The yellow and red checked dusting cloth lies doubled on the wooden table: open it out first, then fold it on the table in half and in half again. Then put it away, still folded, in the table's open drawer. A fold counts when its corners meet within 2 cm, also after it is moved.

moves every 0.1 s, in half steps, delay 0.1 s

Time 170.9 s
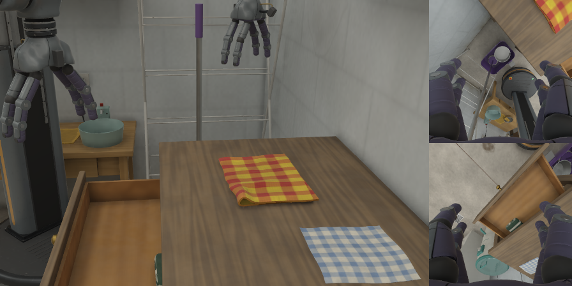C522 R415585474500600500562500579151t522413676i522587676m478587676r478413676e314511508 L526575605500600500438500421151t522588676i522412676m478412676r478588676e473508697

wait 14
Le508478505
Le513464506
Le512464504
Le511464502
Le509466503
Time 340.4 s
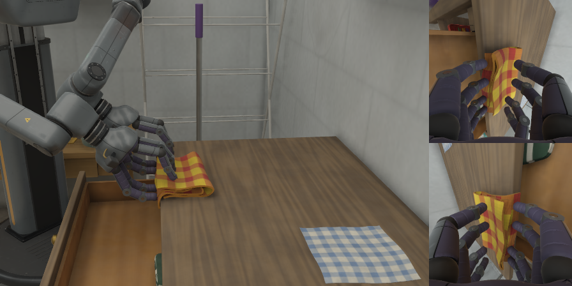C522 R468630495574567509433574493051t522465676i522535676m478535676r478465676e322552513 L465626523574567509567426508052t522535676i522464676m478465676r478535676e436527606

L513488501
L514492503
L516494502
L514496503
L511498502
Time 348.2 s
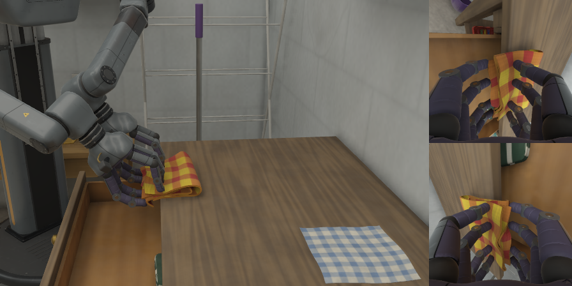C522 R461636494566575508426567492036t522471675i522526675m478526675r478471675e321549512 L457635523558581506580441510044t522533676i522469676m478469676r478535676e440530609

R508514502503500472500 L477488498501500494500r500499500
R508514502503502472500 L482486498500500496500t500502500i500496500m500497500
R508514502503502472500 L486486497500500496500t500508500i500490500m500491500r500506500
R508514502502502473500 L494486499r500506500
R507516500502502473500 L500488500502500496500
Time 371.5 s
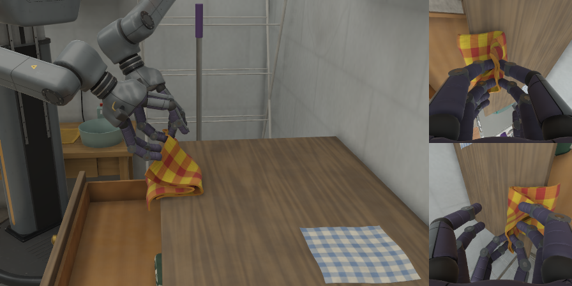C522 R473603498571569514431572495071t522454676i522545675m478544676r478455676e323538506 L471608522548586483587454516001t522502676i522482676m478483676r478504677e465514629

R471532500502498484500 L495526496510498501500
R486544500504500483500 L498524497509498499500
R496550500502500484500 L494522499508498497500
R500550500501500487500 L490516499505498497500
R507540500501500490500 L490510499503498498500
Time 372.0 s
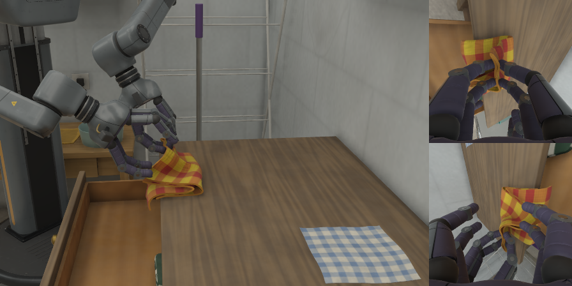C522 R467614498580558516442581493084t522448676i522552675m478551676r478449676e314546510 L469616522549587492587452513001t522502676i522482676m478483676r478504677e460518623

R514528503500502493500 L492510498505498497500
R512514504 L487510499504500495500
L483512499502500492500
R500500500 L482512498503498491500
L480514499503498491500
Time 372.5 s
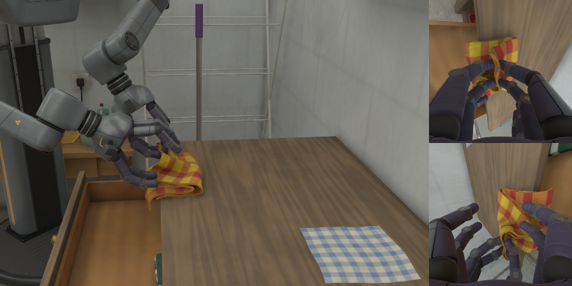C522 R469619498582555515446584494084t522448676i522552675m478551676r478449676e316553515 L466619521554584495584447513001t522502676i522482676m478483676r478504677e455520619

L482514498502500492500
L484514498501500490500
L484514498501500490500
L484512498502500492500
L490506499
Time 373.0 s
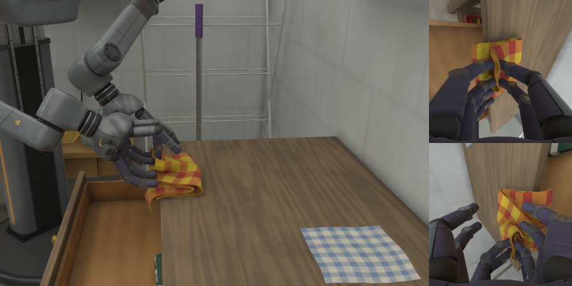C522 R469619498582555515446584494084t522448676i522552675m478551676r478449676e316553515 L462623520561579497579440512001t522502676i522482676m478483676r478504677e449522614

L496502500499500498500
hold
hold
hold
hold
R482498498t500508500i500492500m500492500r500508500 L503496501
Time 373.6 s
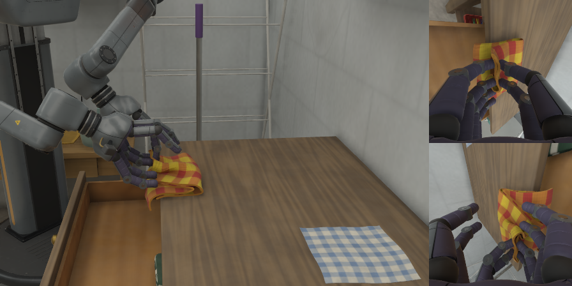C522 R469619498582555515446584494084t522448676i522552675m478551676r478449676e316553515 L461623521562579497578439513001t522502676i522482676m478483676r478504677e448523613

R462496496t500512500i500488500m500488500r500512500 L506494501498500501500
R452494495502500499500t500512500i500488500m500488500r500512500 L507488503496502505500
R452492500504504500500t500508499i500487499m500487499r500513499 L507484503494502506500
R463490505510514501500t500502500i500498500m500498500r500502500 L511482502495502503500
R477492508518522502500t500508499i500490499m500490499r500510499 L509484503496502505500
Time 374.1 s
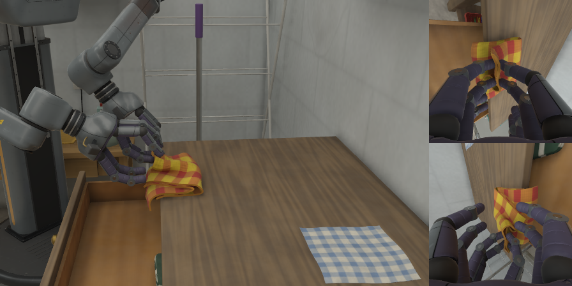C522 R460617497583554515446584496059t522461676i522539675m478538675r478461676e307551514 L462621521560580495580441513001t522502676i522482676m478483676r478504677e451521615

R484494508523526502500t500500501i500502501m500502501r500498501 L509486503496502505500
R488492508522528500500 L507488500496502505500
R490492507522528500500 L508488502495502503500
R492492505523528499500r500498500 L507486503495502503500
R493496507522526498500 L508486502495500503500
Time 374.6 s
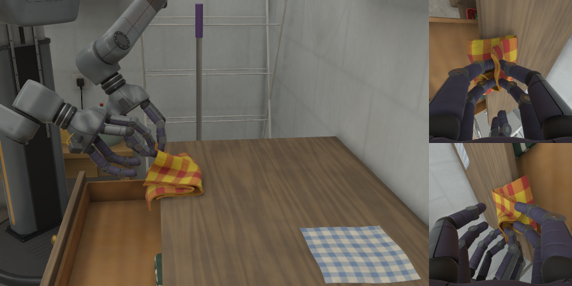C522 R455616498584554505447582522055t522463676i522537676m478537676r478463676e300544512 L464618521556582490582445514001t522502676i522482676m478483676r478504677e456519620

R494494509522526498500 L508486502496502505500
R495494510524526496500 L511484502496502505500
R494494509523526495500 L511482502494502506500
R495496510523526495500e513456480 L509484503494502506500
R495494508523526495500e509470487 L509484503493502504500
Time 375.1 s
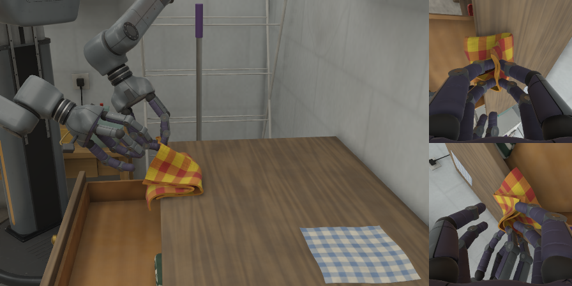C522 R453614501586551494461574555057t522462676i522538676m478538676r478462676e300535508 L467613521552584485585450515001t522502676i522482676m478483676r478504677e461516625

R495498508523526495500 L511484502495502503500
R497498507522524493500 L508484502496502505500
R499498506514516496500 L506490501
L503496501498500501500
L500500500
